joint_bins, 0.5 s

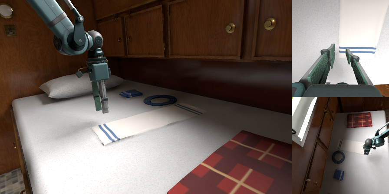R joints -11 25 147 1 89 19, 675 124 733, 2 2 -100, -14 -99 -2, 42. Torso joints 12. Camera 342 -669 1015, 57 77 -29, 79 -61 -7

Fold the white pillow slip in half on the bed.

129 142 141 129 128 126 66 128
